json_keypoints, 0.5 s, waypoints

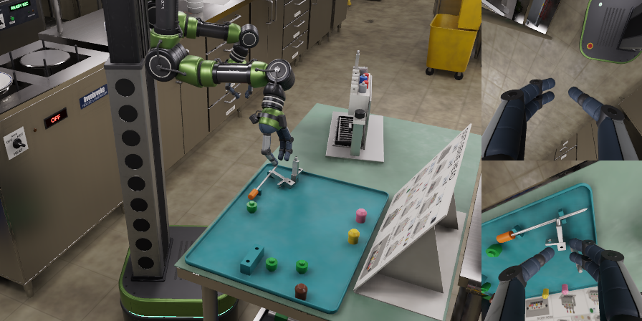R 368 -387 984, 20 -15 -97, 63 77 1, 22, tips 0 -20 145, 12 20 147, -12 19 146. L 249 227 910, 19 1 -98, -98 -4 -19, 20, tips 0 19 145, 12 -18 147, -12 -18 147. Base. Camera 287 -1719 1772, -2 86 -51, 100 2 0
{"right": {"points": [344.0, -368.3, 1100.4, 354.4, -403.1, 984.1, 381.1, -370.5, 984.4], "thumb": [0.0, -20.1, 145.4], "index": [11.5, 19.7, 146.9], "middle": [-11.5, 18.8, 146.2]}, "left": {"points": [225.9, 225.6, 1028.2, 229.4, 226.0, 906.5, 268.9, 227.6, 914.4], "thumb": [0.0, 19.0, 145.3], "index": [11.5, -18.4, 147.0], "middle": [-11.5, -18.4, 147.0]}, "base": [0.0, 0.0, 0.000]}

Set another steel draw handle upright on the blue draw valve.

{"right": {"points": [345.0, -372.9, 1044.5, 355.3, -405.9, 927.6, 382.9, -372.7, 928.6], "thumb": [0.0, -21.0, 145.3], "index": [11.5, 19.6, 147.0], "middle": [-11.5, 19.1, 146.3]}, "left": {"points": [225.8, 225.8, 1028.2, 229.0, 226.1, 906.5, 269.0, 227.7, 914.4], "thumb": [0.0, 19.2, 145.3], "index": [11.5, -18.3, 147.0], "middle": [-11.5, -18.3, 147.0]}}
